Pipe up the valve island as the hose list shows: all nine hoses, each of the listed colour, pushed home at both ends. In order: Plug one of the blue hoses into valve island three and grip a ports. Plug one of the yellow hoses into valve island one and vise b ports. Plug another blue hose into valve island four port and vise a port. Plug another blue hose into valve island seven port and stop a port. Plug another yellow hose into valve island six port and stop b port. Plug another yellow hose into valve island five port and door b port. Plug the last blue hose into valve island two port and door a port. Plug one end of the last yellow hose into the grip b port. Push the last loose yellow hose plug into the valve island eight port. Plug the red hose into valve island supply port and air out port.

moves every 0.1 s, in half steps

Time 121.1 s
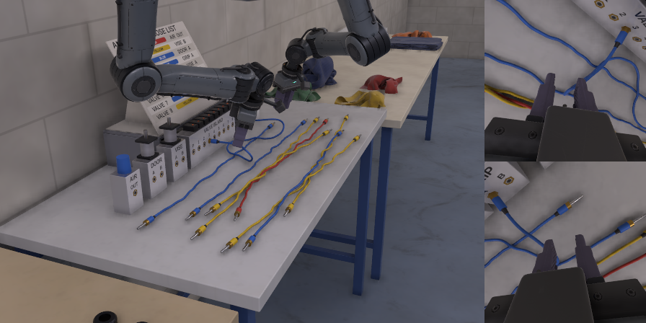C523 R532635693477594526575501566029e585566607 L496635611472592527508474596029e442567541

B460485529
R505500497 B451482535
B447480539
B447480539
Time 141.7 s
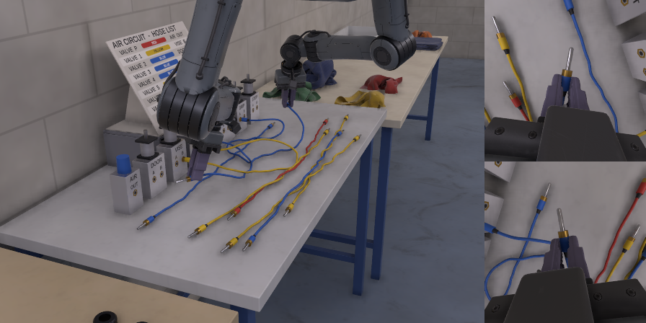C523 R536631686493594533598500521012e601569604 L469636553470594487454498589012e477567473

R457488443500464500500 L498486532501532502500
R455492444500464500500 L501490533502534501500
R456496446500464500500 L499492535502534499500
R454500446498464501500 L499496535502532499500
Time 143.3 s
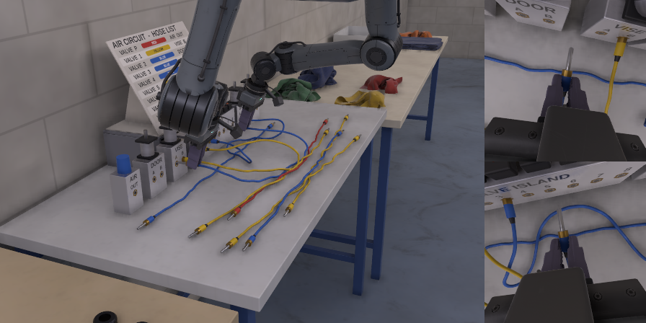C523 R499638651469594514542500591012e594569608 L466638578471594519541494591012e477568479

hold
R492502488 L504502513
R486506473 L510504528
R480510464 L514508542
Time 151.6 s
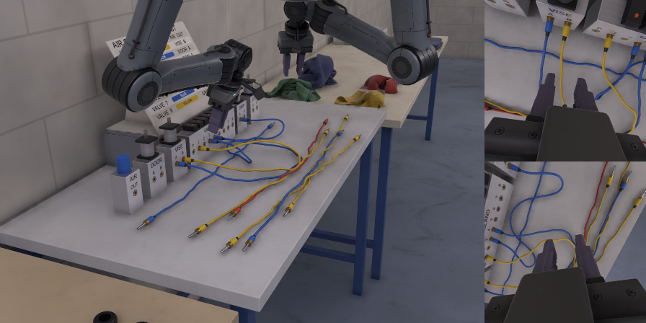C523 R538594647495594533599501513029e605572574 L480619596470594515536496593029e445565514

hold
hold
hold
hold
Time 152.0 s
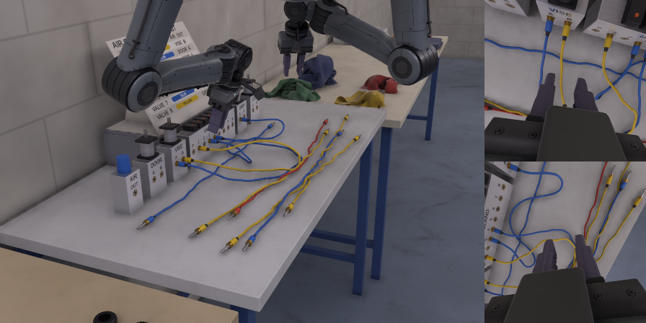C523 R538594646495594533599501513029e605572574 L480619596470594515536496593029e445565513

hold
R500510500e500510500 L500510500e500510500
R500526500e500526500 L500526500e500526500
R500540500e500538500 L500540500e500538500
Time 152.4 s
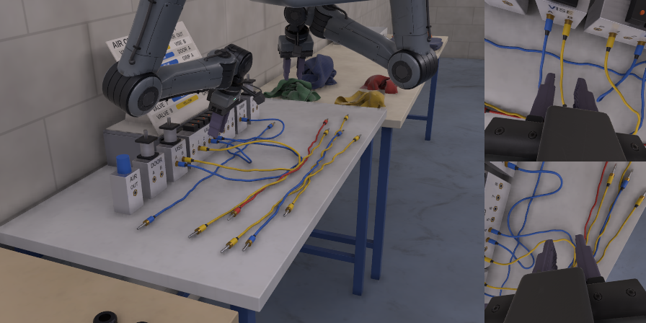C523 R538598646495594533599501513029e606574574 L480623596470594515536496593029e445567513

R500548500e506540501 L500548500e500542500
R500548500e507540502 L500548500e500542500
R500546500e503540500 L500546500e500542500
R500542500e500540500 L500542500e500540500
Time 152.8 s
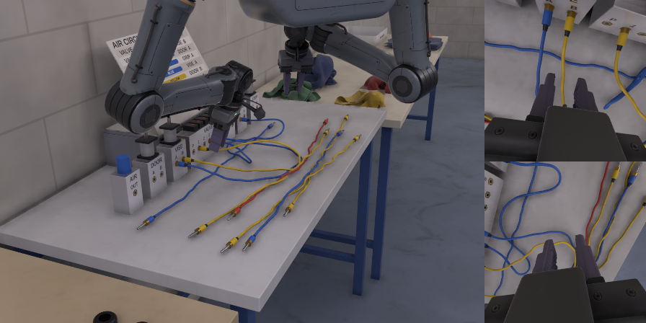C523 R538609646495594533599501513029e607583574 L480634596470594515536496593029e445577513

R500538500e499540498 L500538500e500540500
R500530500e495542497 L500530500e500540500
R500516500e492532496 L500516500e500530500
hold
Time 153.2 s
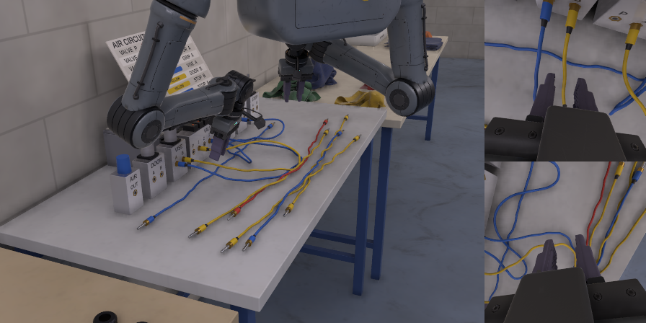C523 R538614646495594533599501513029e605592574 L480639596470594515536496593029e445585513

hold
hold
hold
hold
Re513498510
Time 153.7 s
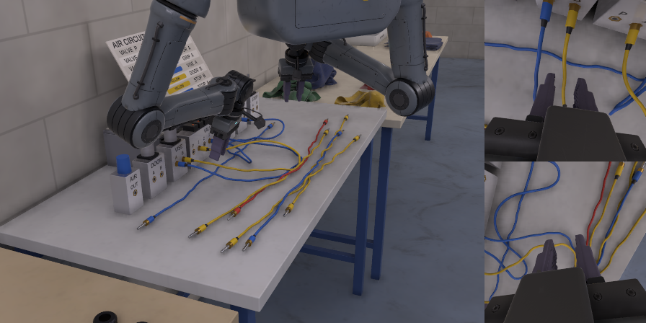C523 R538614646495594533599501513029e605592574 L480639596470594515536496593029e445585513

Re529494523
Re536490530
R500500500e534490534
Re532490536
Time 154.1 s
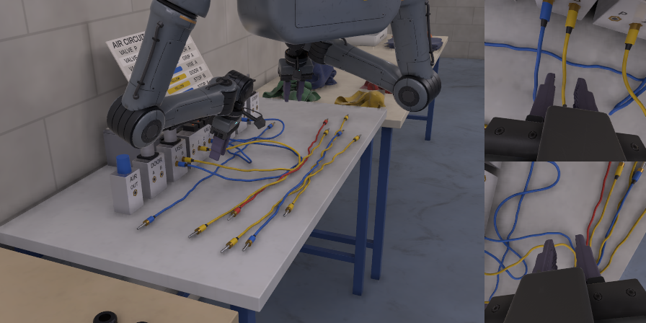C523 R538614646495594533599501513029e612590580 L480639596470594515536496593029e445585513

Re528488537
Re526486538
Re522486539
Re517488536
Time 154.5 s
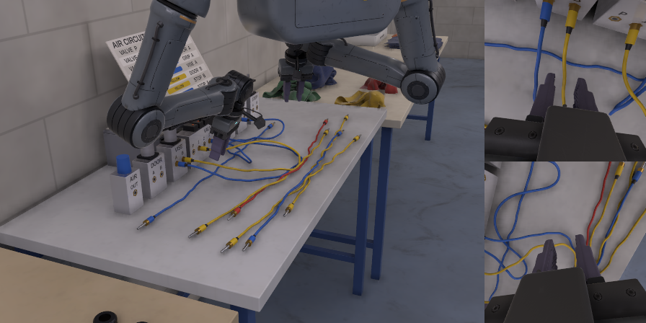C523 R538614646495594534599501513029e618587589 L480639596470594515536496593029e445585513

hold
hold
hold
R496508517500504500500 L494482489500490500500
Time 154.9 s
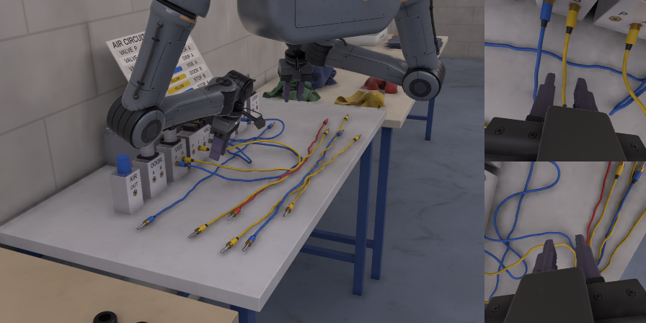C523 R538614646495594533599501513029e619586591 L480639596470594515536496593029e445585513

R491516539500510500500 L486462477500480500500
R483520558500516500500 L477454462500472500500
R479520575500520500500 L472456448497466500500
R478518589500522500500 L472466435497462500500
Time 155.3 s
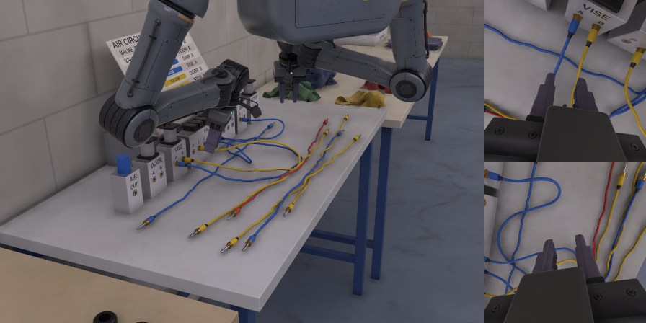C523 R534618659499594534600501502029e610588595 L476630588468594509517497599029e441583509

R475518596500522500500 L471476431498462501500
R475518596502522499500 L471488425498464501500
R475518596502524499500 L470494423498464501500
R475522596501524502500 L467498423497462500500
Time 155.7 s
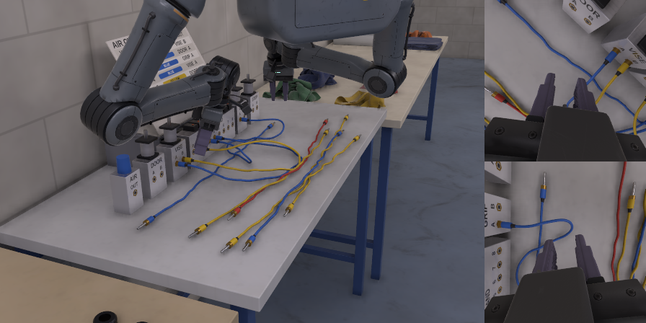C523 R529622680506594533599500484029e595587606 L470626571467594499488497599029e435577499

R476530593501524502500 L463498427499462498500
R478544586502524499500 L460500429500464500500
R481556578502524499500 L457500432498464501500
R486566558501522502500 L452498436497464500500
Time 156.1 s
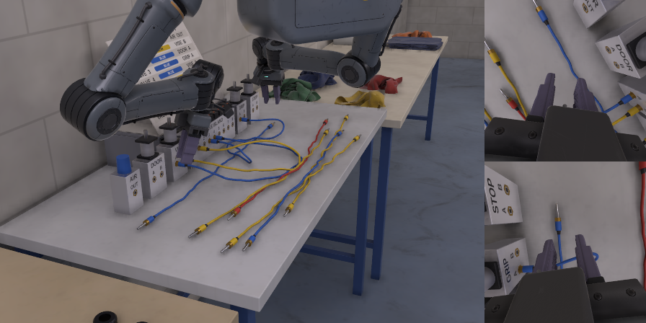C523 R524632699512594531594499466029e579582617 L461626556469594489460498592029e431570486

R492570538501518502500 L449500438497464500500
R497560518502514499500 L449504438498464501500
R498544507502510499500 L447512443498464501500
R500524503 L451528450498464501500
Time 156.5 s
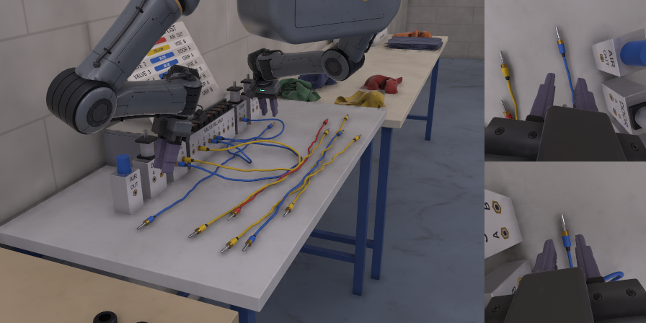C523 R523645705516594530590499456029e570578619 L449627542474594480436499577029e431563475

R502508499501502502500 L459544456498464501500
L472560469498464501500
L482568478498464501500
L492562491498470501500
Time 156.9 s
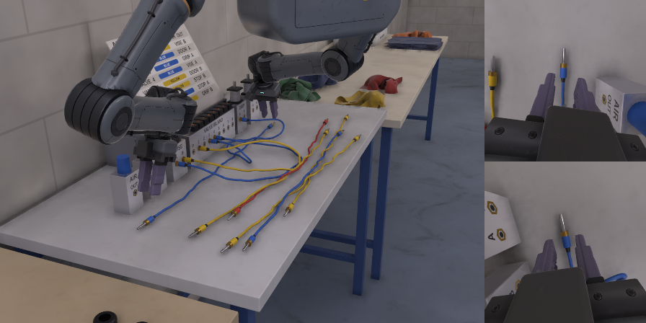C523 R523646704515594530589500455029e570579619 L442639535481594472417500556029e441568471

L499548496500480500500
L500526500500490500500
hold
hold
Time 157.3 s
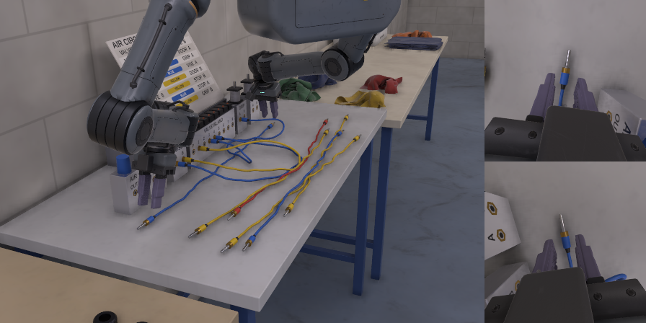C523 R523646704515594531589500455029e570579619 L442646534484594470412500548029e447572472

L500500500500500500500
R500502500 L500502500
R499516498500498500500 L500514500e507508505
R496530495500496500500 L498528501
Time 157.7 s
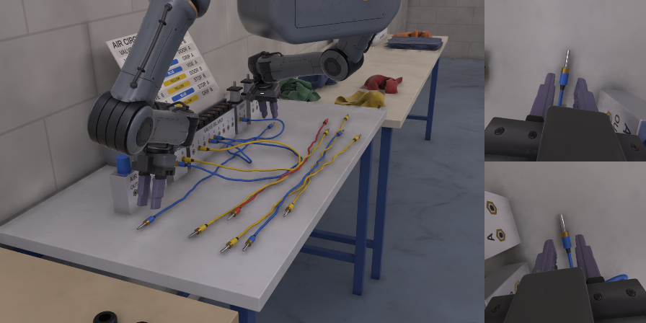C523 R523647704515594531589500455029e570579619 L442647534484594470412500548029e448573472

R496536495499496498500 L500536500
R499534498499496498500 L502534499
R500528500 L500526500
R500520500 L500518500
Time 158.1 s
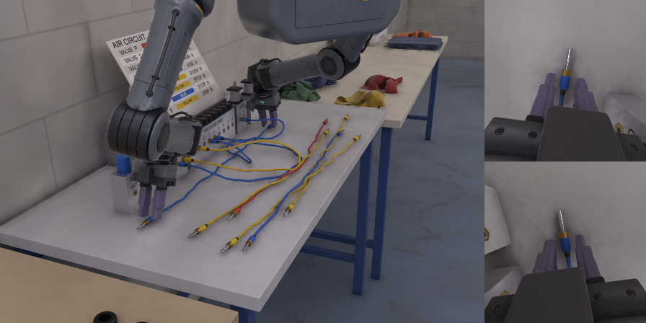C523 R522654704515594530591499458029e567578619 L442654534484594470412500548029e455577474

L500510500
R500502500
L500500500
R500500500500500500471 L500500500500500500471
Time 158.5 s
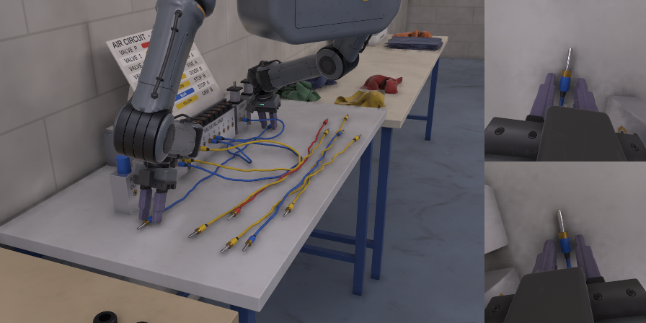C523 R522656704515594530591499458029e567578619 L442655534484594470412500548029e457578474

hold
L500500500
R500500500
hold
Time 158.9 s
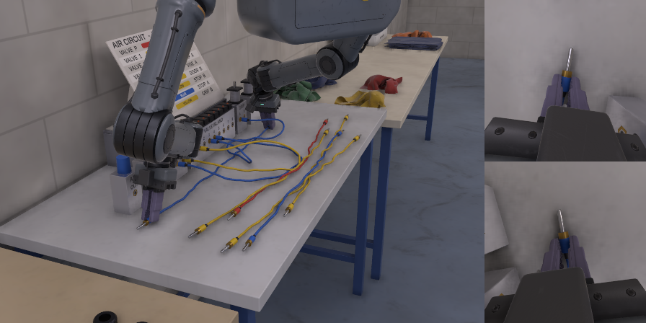C523 R522656704515594530591499458013e567578619 L442655534484594470412500548012e457578474

hold
hold
hold
R500482500500498500500 L501478502501502502500
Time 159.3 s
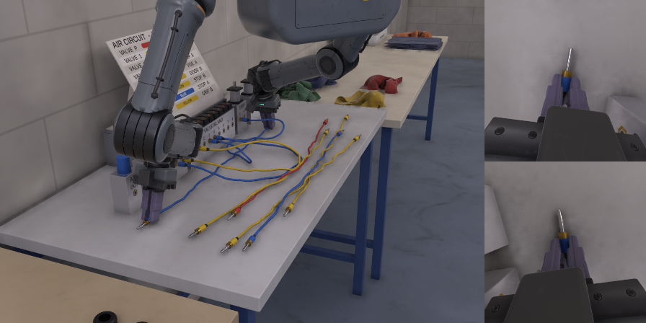C523 R522655704515594530591499458012e567578619 L442655534484594470412500548012e457578474

R500464500502494499500 L504454507501506502500
R498462501502484499500 L513438528504516502500
R500468503500472497500 L531436550506524501500
R502470506502466496500 L548444567508530501500
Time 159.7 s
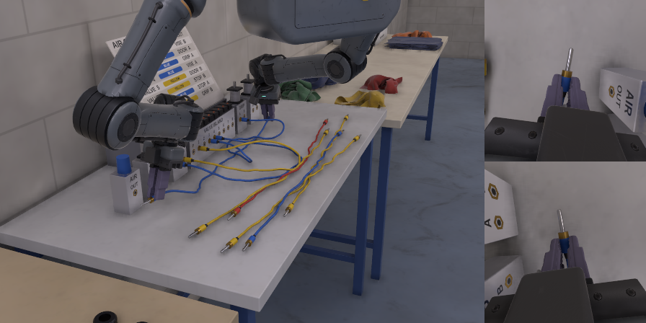C523 R522647704511594534596498473012e572580618 L447642542478595476420497560012e441571475

R502474506500466497500 L555454579508532501500
R504476505500466497500 L559464586508532501500
R504474507500466497500 L563470591510534502500
R506476508502466496500 L564476593510534502500
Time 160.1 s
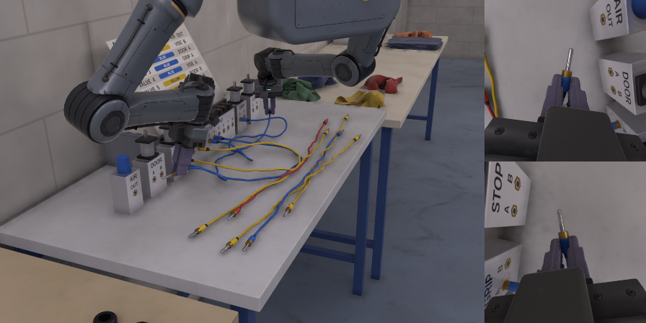C523 R523642705505593536600496498012e578582616 L460634560471595489438490578012e432572489

R508476509502468496500 L563478591508534501500
R509480508500466497500 L565482594510534500500
R512480511500466497500 L565484594510534502500
R513482513500468497500 L562486594510534502500
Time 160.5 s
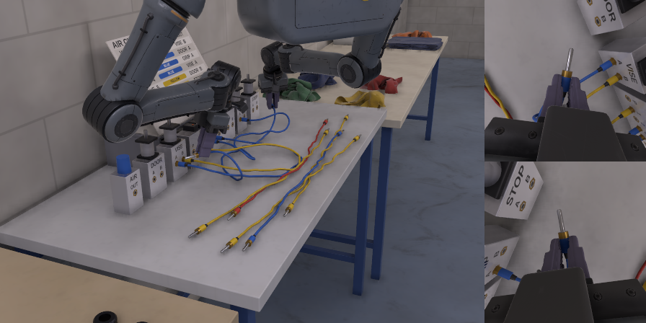C523 R525637707497593537597493524012e582583615 L474630581468595503460484590012e435579507

R514484514500466497500 L559488596510534502500
R514488514502466496500 L556492596510534502500
R516490516502466496500 L555496600508534501500
R517492517500466497500 L550498601508534501500
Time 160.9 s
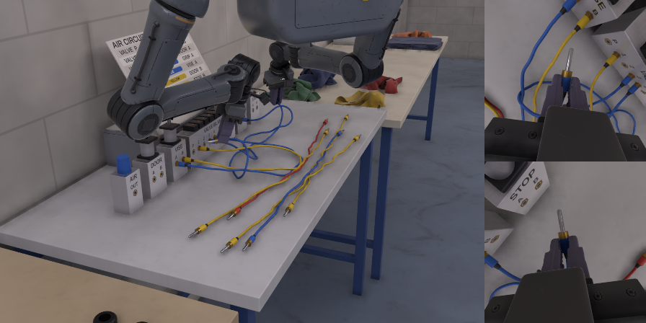C523 R528635711490592537587490548012e583583615 L486629603469594517486478596012e443583524

R515494518500466497500 L547502604511534501500
R511498519502466496500 L542506603511534501500
R509500521502468496500 L537512604510534502500
R509504521500468497500 L531518607510534502500
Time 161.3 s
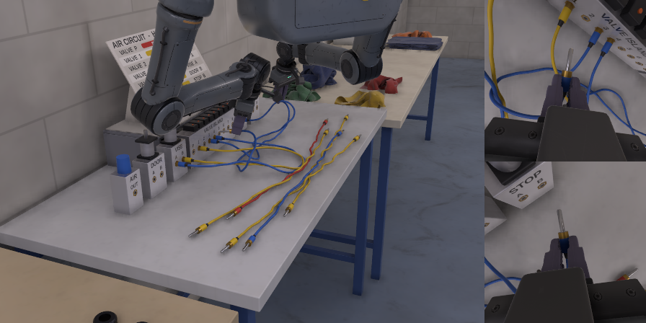C523 R531634715484593534572487569012e583582618 L495631626473591531511471595012e453585536

R506506523500466497500 L524520607510534502500
R501512523500466497500 L517524602510532502500
R497512521502466496500 L511526592510528502500
R494514518502468496500 L506522570508524501500
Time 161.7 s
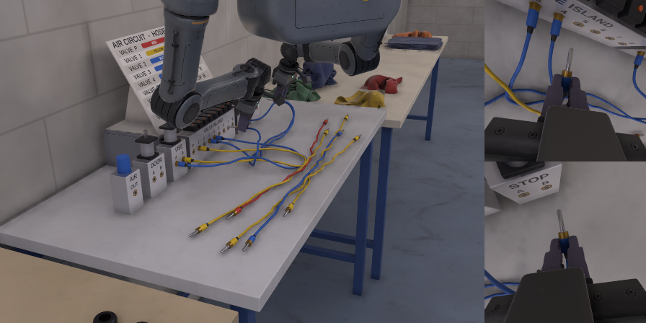C523 R531637720478593530551485585012e583578624 L499636647480589542533466588012e462585546

R494514515500470497500 L502518550506518501500
R496508508500482497500 L499510527
L498502510502502499500
R500500500500500500500
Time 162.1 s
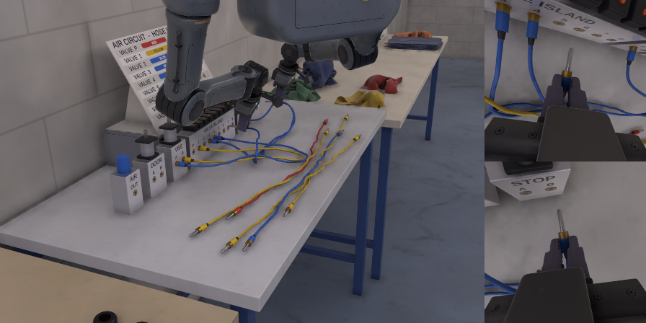C523 R530638721476593527541484590012e582574629 L499638652483588545539464585012e465585548

hold
hold
R495500494 L503502510
R489504481 L509504524
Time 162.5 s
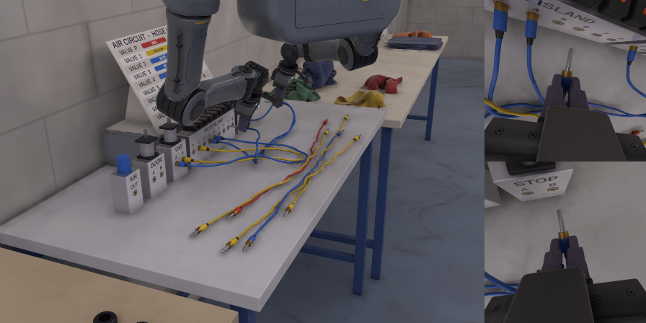C523 R529639720476593527541484590012e582574629 L499638653483588545539464585012e465585549

R483508470 L515504540
R477512462500498500500 L518510553
R471520472 L509518552501498502500
R473528489 L498528541
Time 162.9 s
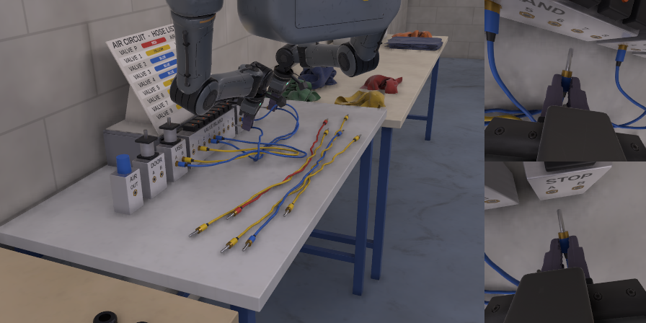C523 R524642714475593527540484590012e582578624 L502642664482588545538464585012e472581558

R475522505 L486526527
R476512509501500502500 L478514518
R479504509 L479504512
R482500507 L481502508
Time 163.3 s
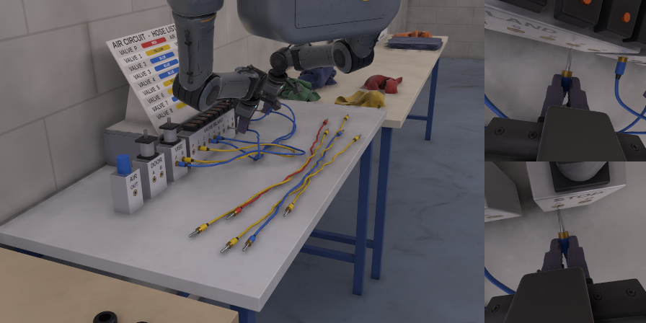C523 R519645715475593528540484590012e579576626 L498645667482588545538464585012e473580561

R482498507 L482500507
R482500507 L482498507
R482498507501500502500 L480500507
R482496507 L480500507
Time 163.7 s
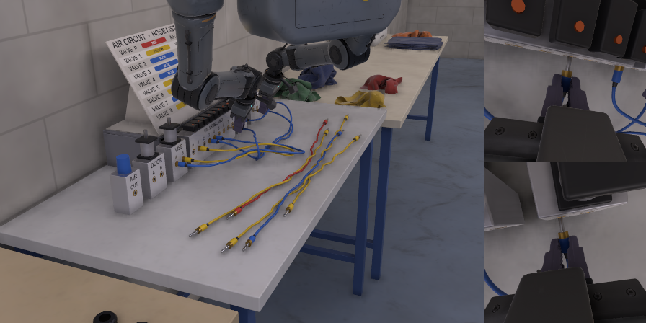C523 R516645717475593528540484590012e576574628 L495644669483588545538464585012e472579561

R481496508 L480500507501498502500
R478496511 L474500509
R476494512501500504500 L471500511
R476492509502500506500 L471498509500496503500
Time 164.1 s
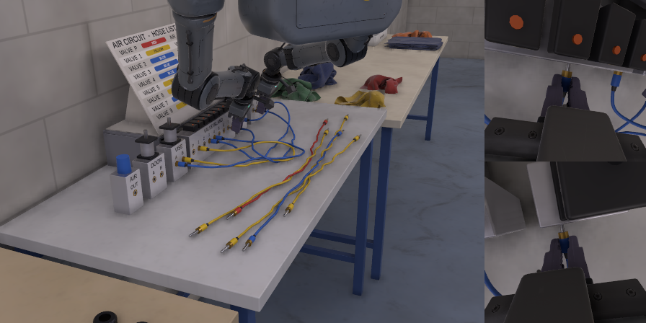C523 R515645717474593527541485590012e574572630 L493645670483588545538464585012e472579561

R472490513505498506500 L468496511
R466488515505498506500 L463494512502494506500
R462486516 L457494515e484492508
R456484519505500509500 L453494516
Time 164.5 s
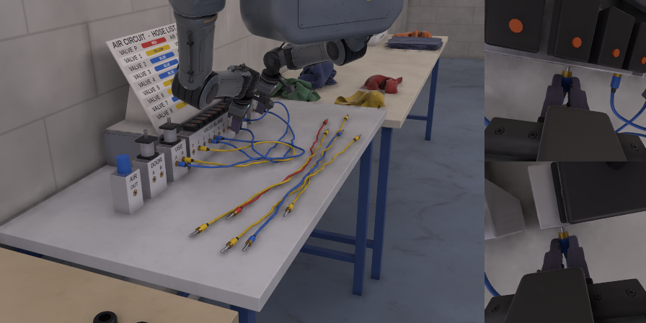C523 R514645718474593528540484590012e573571631 L493645670483588545538464585012e471578562

R451484520 L447494518
R456486519 L447494518
R462488516 L455494514
hold
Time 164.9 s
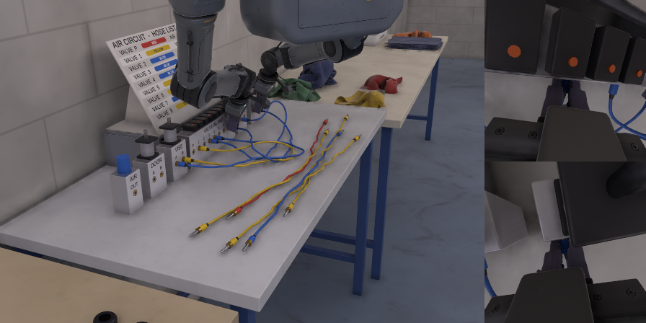C523 R512645719474593528541485590012e570569632 L490644671483588545538464585012e470578563

hold
R478494511503500503500 L475498508501498504500
R494498505500500500500 L491500502500500503500
R504500499500500500500 L500500497
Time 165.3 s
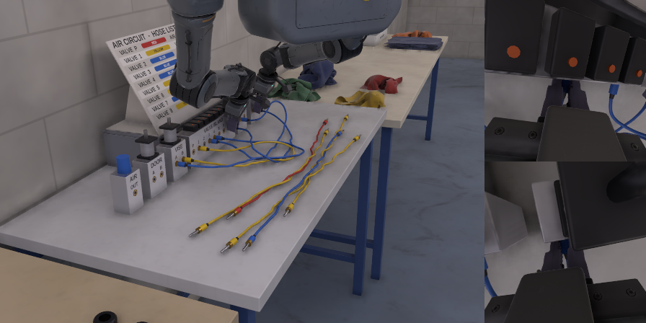C523 R512645719475593527541485590012e571569632 L490644671483588545538464585012e471578562

R510500497 L508500494500498500500
R510500497 L508500494
hold
R504500499 L502502496
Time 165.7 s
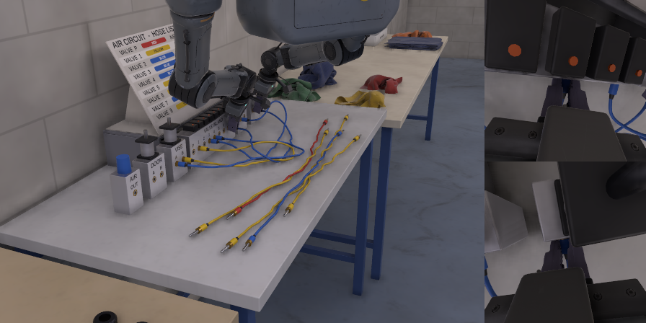C523 R512645719474592528540485590012e573571631 L490644671482587545538464585012e471579562

R500502500 L497502497
R500502500 L497502497
hold
hold
R503500500499500498514 L500502497498500501514
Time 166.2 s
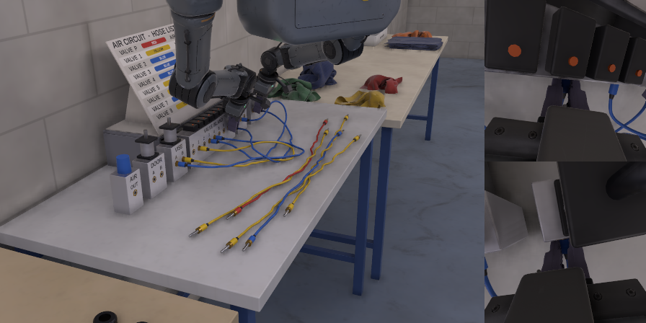C523 R512645719474593527540485590012e572570631 L490644671482587545538464585012e471579562

hold
hold
hold
hold
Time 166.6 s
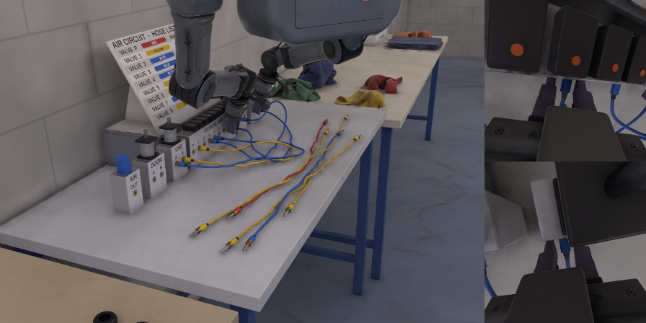C523 R512645719475593527540485590026e572570632 L490645671482588545538464585026e471579562

R500500500
R502490499 L502488496
R506470492 L504468486499498498500
R516458484500508500500 L503458463499494498500
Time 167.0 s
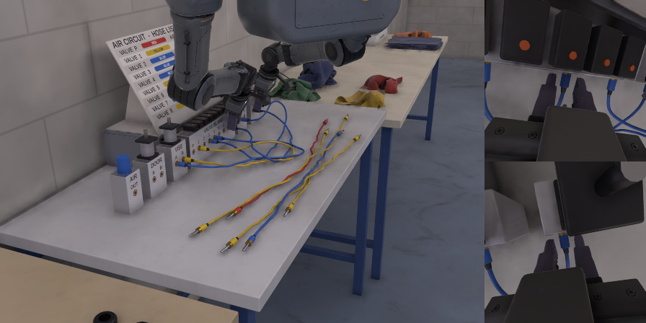C523 R513640718475593527541485590026e573571630 L491640669482588544537464586026e470579561

R531456477500522503500 L499458433496486498500
R543462470498530504500 L494468409493480498500
R548474468498534504500 L493478397493474498500
R548484470498538504500 L489486392492470499500
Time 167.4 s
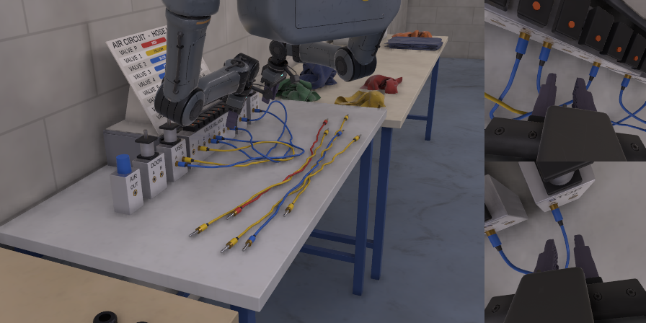C523 R523633712479592532561487578026e579580620 L489633648477590537522467592026e464585548

R550490469498538504500 L486490389492470499500
R550494469498536504503 L485494388490472498503
R553498469497536503500 L485498388490470498500
R553500469497536503500 L486500389490470498500
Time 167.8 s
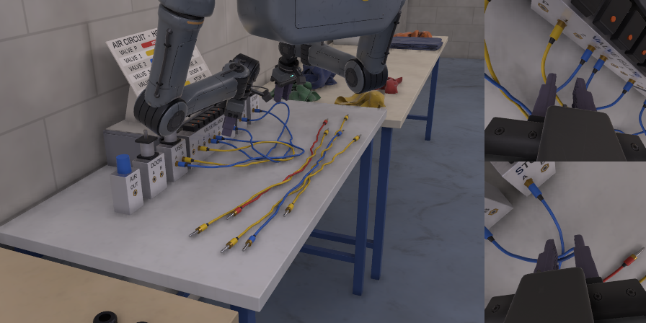C523 R534631705486593535581490558026e585586609 L486632624471592526500473596027e454586535

R553502469498536504500 L486500389490470498500e462496445
R553504469498536504500 L485502388490470498500e464494444
R553506469500536503500 L485504388490470500500e462490445
R551508471500538503500 L485506388490470500500e464488444
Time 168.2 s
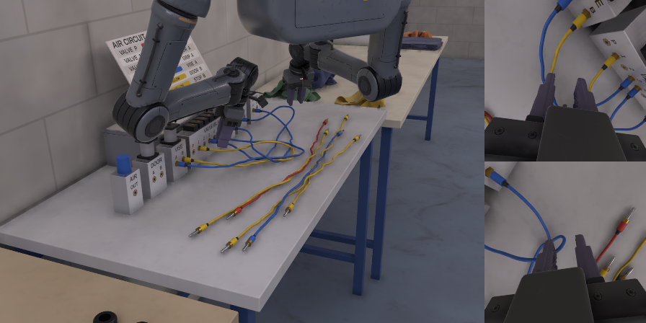C523 R546632698494592538594493533029e592589600 L483632600468594513478480595029e446585523

R553510469497538503500 L486506387490470498500e464486441
R551512468497536503500 L486506387490470498500
R550516469498536504500 L486508389490472498500
R549520472498536504500 L488510388490472498500
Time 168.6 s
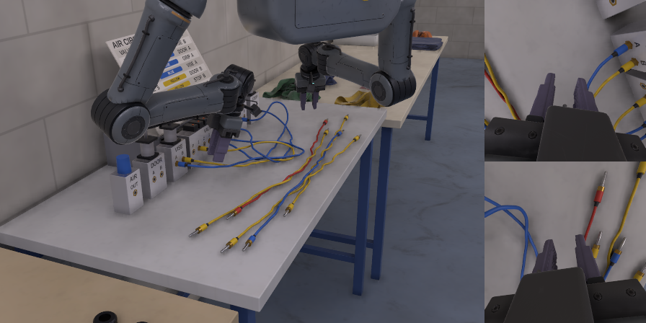C523 R557635691501593536600497505029e600591593 L480633575469595500458486590029e438581510

R548522470498536504500 L488512388490470498500
R545526470498536504500 L487514391492470499500
R542532473500536503500 L487516391492472499500
R538534477498534501500 L487520391490472498500
